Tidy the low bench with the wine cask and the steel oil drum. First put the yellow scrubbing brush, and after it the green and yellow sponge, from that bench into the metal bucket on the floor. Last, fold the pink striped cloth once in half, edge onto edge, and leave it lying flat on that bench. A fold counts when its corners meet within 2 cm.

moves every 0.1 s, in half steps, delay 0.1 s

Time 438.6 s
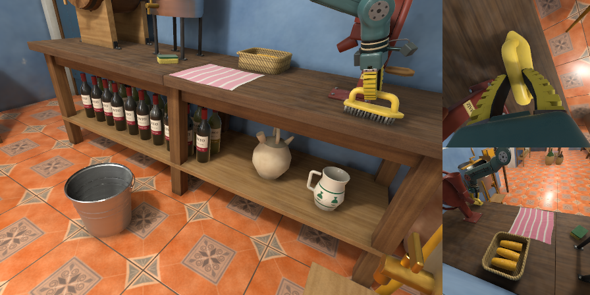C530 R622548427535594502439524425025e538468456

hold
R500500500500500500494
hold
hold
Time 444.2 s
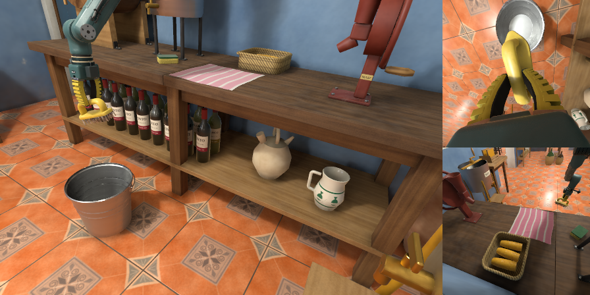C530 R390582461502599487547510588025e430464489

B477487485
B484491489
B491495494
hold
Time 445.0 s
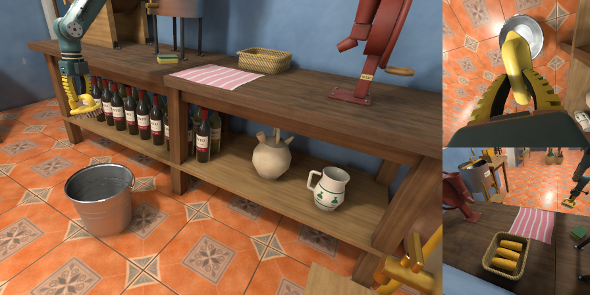C530 R379582469502599487551510586025e417464497

R500500500
R500506500e502508501
R500516500e502520501
R500528500e502530501
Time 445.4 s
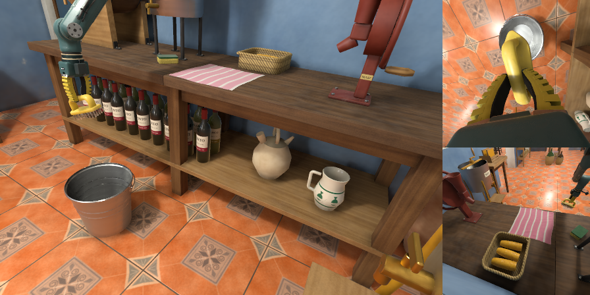C530 R379583469502599487551510586025e417464497

R500536500e500538500
R498544499e485530483
R498552499e465518462
R497550498e476526474
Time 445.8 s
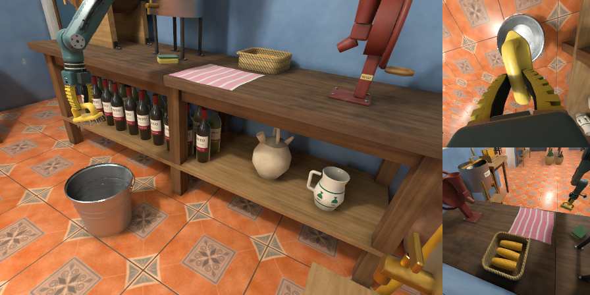C530 R379592469502599487551510586025e416471495

R498548499e495540492
R502550501e502544501
R498546496e500544500
R497546498e500544500
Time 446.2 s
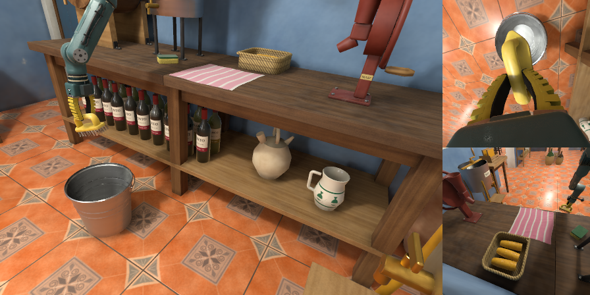C530 R379602469501599487551511585025e413479492

R498546499e500544500
R500550500e500544500
R498548499e500544500
R498546499e500544500
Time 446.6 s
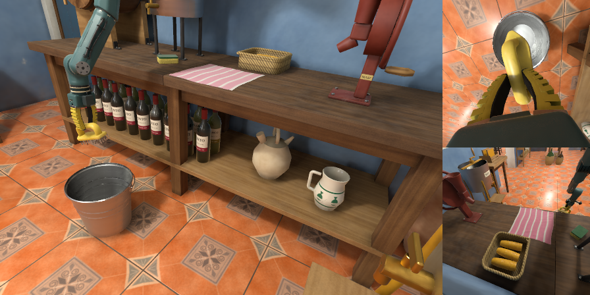C530 R379612469501599487551511585025e413489492

R498546499e500544500
R498548499e500544500
R498548499e502544501
R498546499e502544501
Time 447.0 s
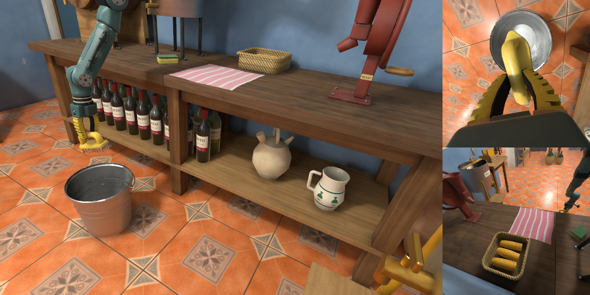C530 R379622469501599487551511585025e413499492

R498548499e500544500
R498548499e500544500
R498548499e500544500
R500542500e501546503
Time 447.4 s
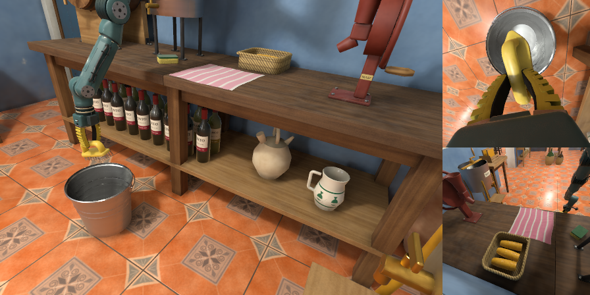C530 R379632469501599487551511585025e413509492

R498534499e529562532
R498522499e535556538
R503512502e515526517
Re500504500
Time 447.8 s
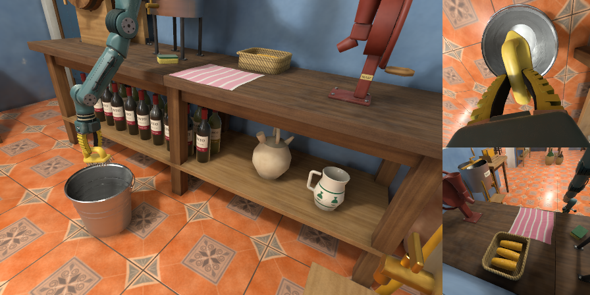C530 R379639469502599488551510586025e417520497

hold
hold
hold
R498500499
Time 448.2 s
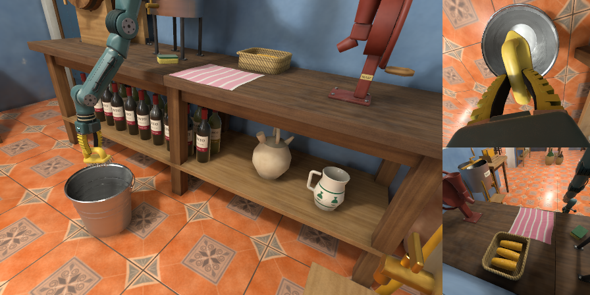C530 R379639469502599487551510586025e417521497

R498502499
R500506500497500501500e493496493
R501512503495500504500e483492485
R504518509493502507500e481488481
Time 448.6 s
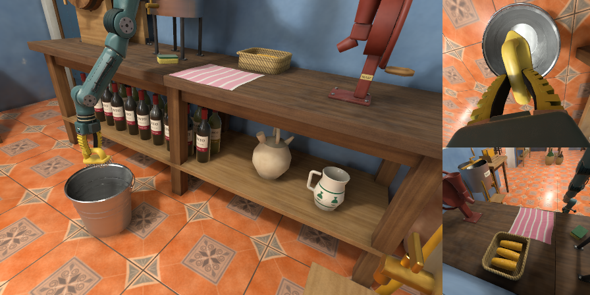C530 R379640469501599486551512585025e416520496

R501514513492504509500e474482474
R502508520495502508500
R502500520497502508500
R501498513500502504500
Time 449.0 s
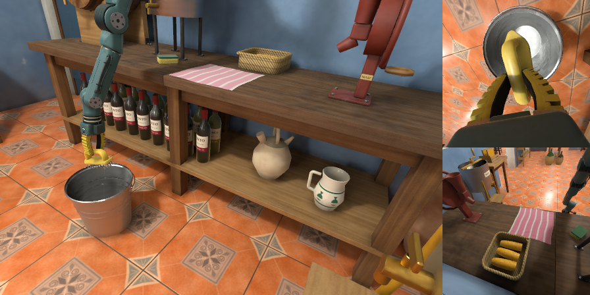C530 R379643472495598482551518584025e411516491

hold
hold
hold
hold
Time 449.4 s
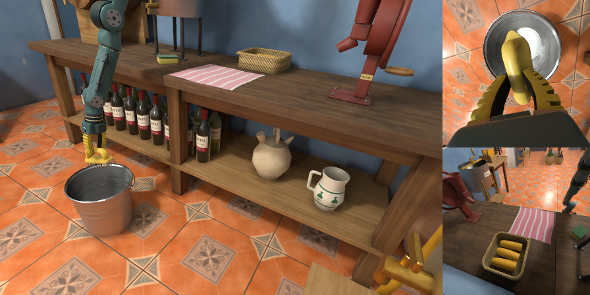C530 R380642473493598482552519583025e408515489

hold
hold
R500504500e499504497
R500514500e499512497
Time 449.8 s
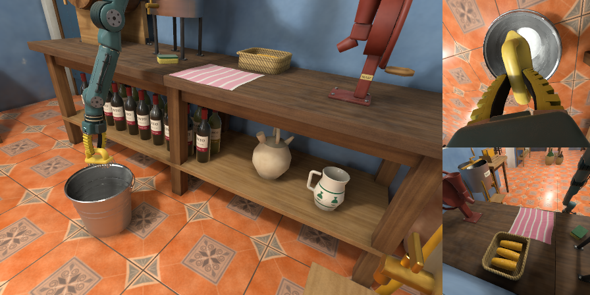C530 R380642473493598482552519583025e409515489

R500524500499500502500e499522497
R500532500e499530497
R500538500e503540502
R500546500e517554518
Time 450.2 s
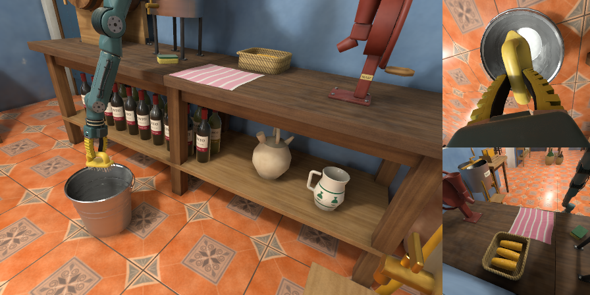C530 R380647473492598481552520583025e409519489

R500548500e525562525
R502546501e521558523
R498542499e510548511
R498540499e502542501
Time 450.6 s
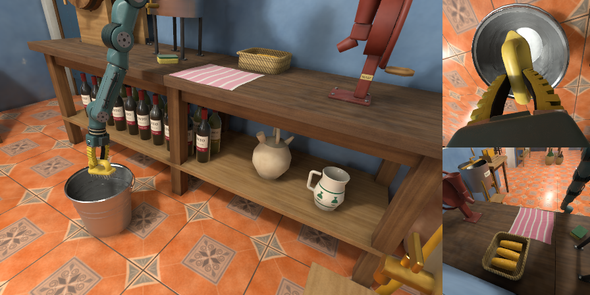C530 R380658473492598481552520583025e413531493

R498540499e504544505
R500540500e496538495
R500542500e496538495
R498542499e502544504
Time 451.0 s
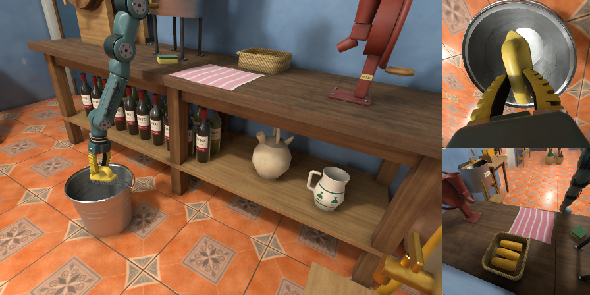C530 R380666473492598481552520583025e413540493

R500540500e500542500
R502540501e493536493
R498542499e500542500
R498540499e494538494
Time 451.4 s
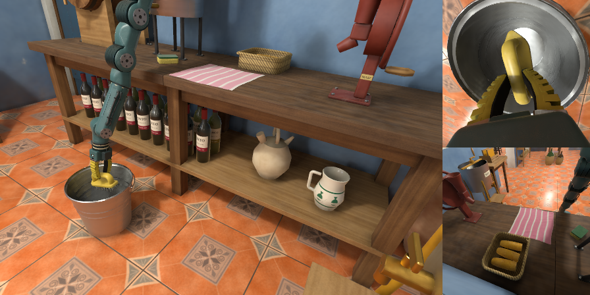C530 R380676473492598481552520583025e413549493

R502542501e502544504
R498540499e497540498
R500540500e498540499
R498538499e494536494
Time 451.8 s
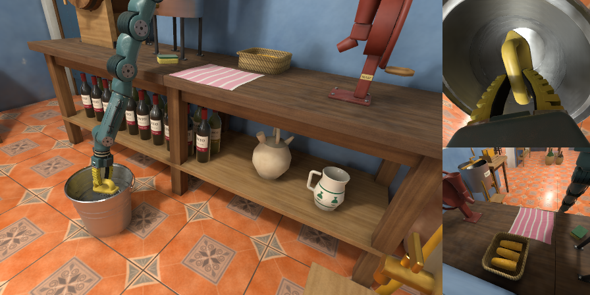C530 R380684473492598481552520583025e413558493

R500540500e500540500
R500540500e502542501
R502540501e502540501
R500538500e496536495
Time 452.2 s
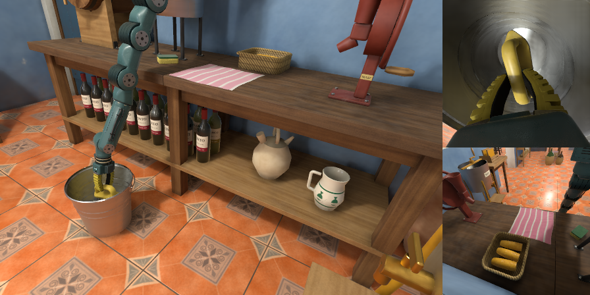C530 R380694473492598481552520583025e413567493

R498538499e498538499
R498538499e498540499
R500540500e498538499
R500540500e498540496
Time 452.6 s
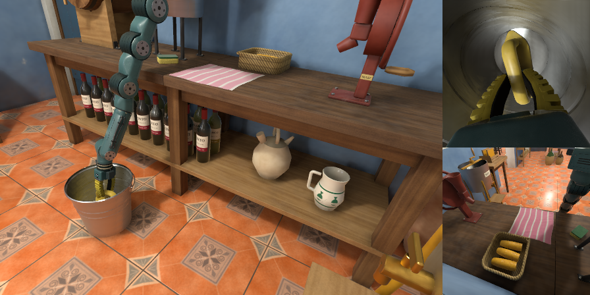C530 R380702473492598481552520583025e413575493

R498538499e490532489
R500530500e473518471
R500522500e473510471
R498512496e489508488
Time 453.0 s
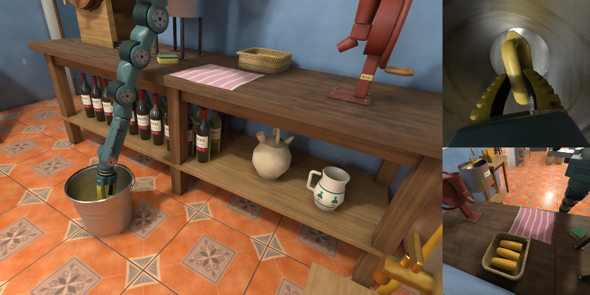C530 R380710473492598481552520583025e410582490

R500504500501500498500
hold
hold
hold
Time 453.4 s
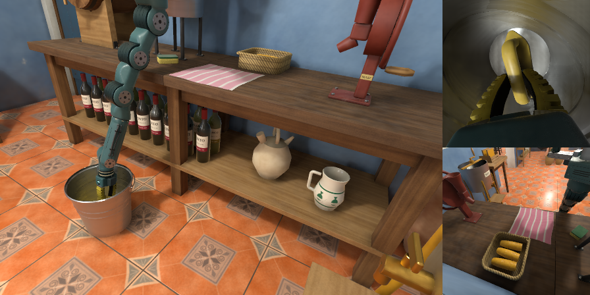C530 R380711473493598481552520583025e408583488

R500502500500500500530
hold
hold
hold
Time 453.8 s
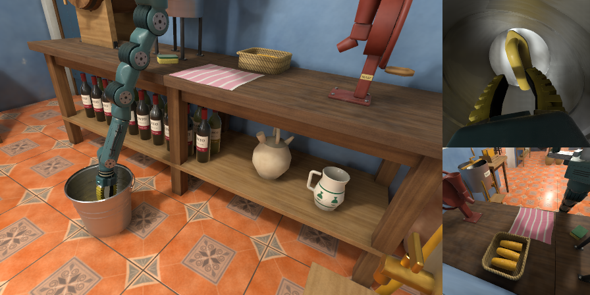C530 R380711473493598481552520583044e409583489

hold
hold
R500500500
hold
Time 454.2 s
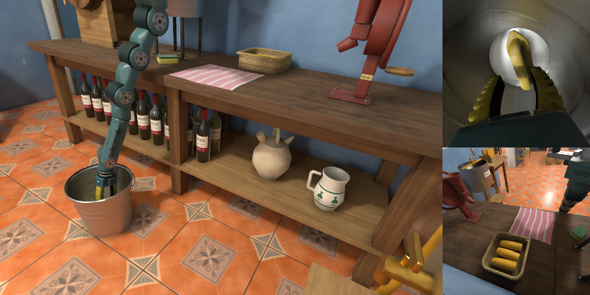C530 R380711473493598481552520583053e409583489

hold
R500498500
R500496500e499494497
R500490500e502490501
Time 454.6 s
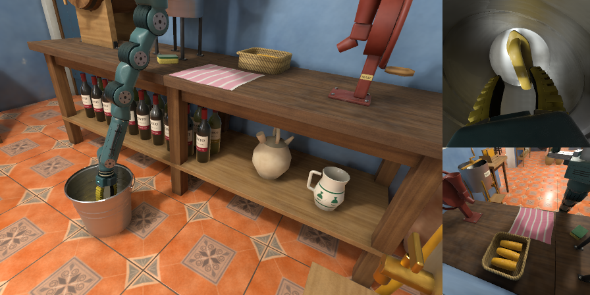C530 R380711473493598481552520583053e408583489

R502482501e503484502
R502476501e502476501
R500470500e502470501
R500462500e502462501
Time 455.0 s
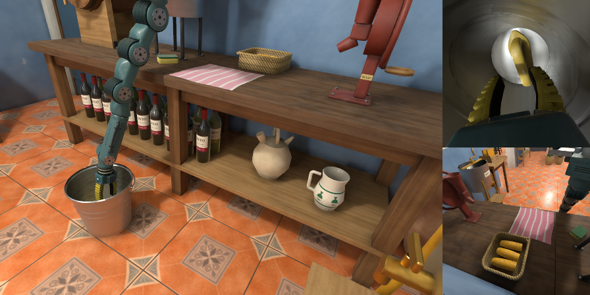C530 R380706473493598481552520583053e408579488

R500456500e498456499
R502452501e492448490
R500446500e483438482
R498448499e490444489
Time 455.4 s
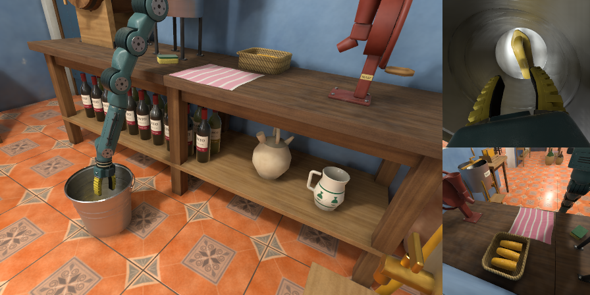C530 R380696473493598481552520583053e407570487

R498454499e498454499
R502456504e500456500
R502456501e502456501
R498454499e499454497
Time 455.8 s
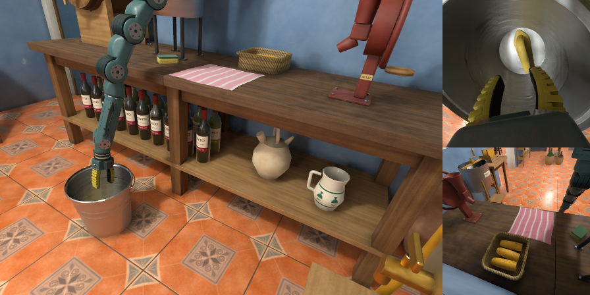C530 R380686473493598481552520583053e406558486

R500458500e502458501
R502458501e502458501
R502456501e500456500
R498454499e498454499
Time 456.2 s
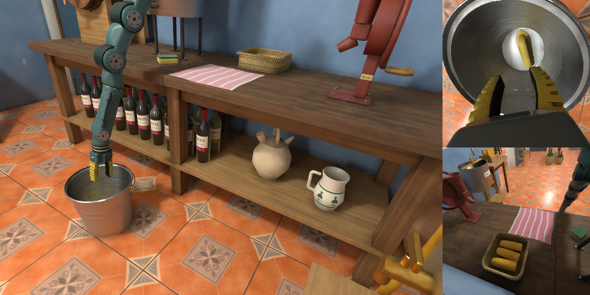C530 R380676473493598481552520583053e406549486

R498458499e503458502
R500456500e500456500
R502454501e499454497
R498456499e503458502
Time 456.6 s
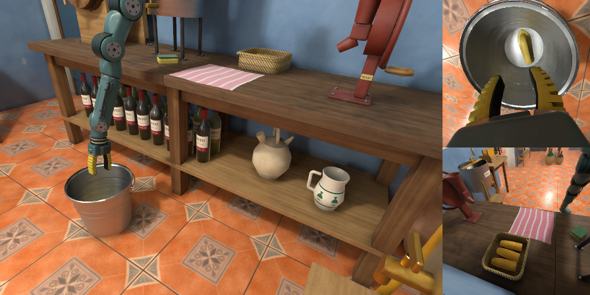C530 R380667473493598481552520583053e406539486

R500456500e502458501
R502454501e498454499
R500454500e498452499
R498458499e503458502
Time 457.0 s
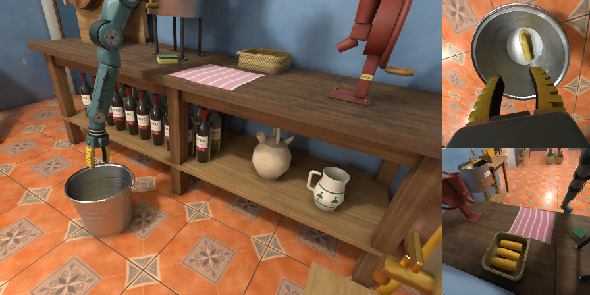C530 R380657473493598481552520583053e406529486

R500458500e500458500
R500458500e502458501
R498458499e502458501
R502458501e500456500
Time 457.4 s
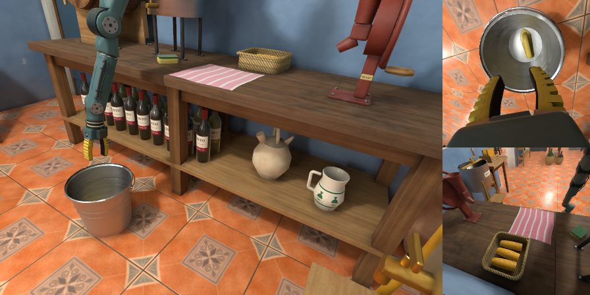C530 R379647473492598481552520583053e406520486

R502456501e498456499
R498456499e503458502
R498456499e503458502
R502456501e500456500
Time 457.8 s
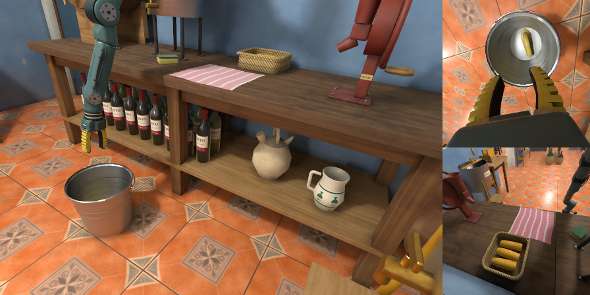C530 R379638473492598481552520583053e406510486

R502456501e500456500
R500456500e500456500
R500456500e502458501
R500454500e498454499
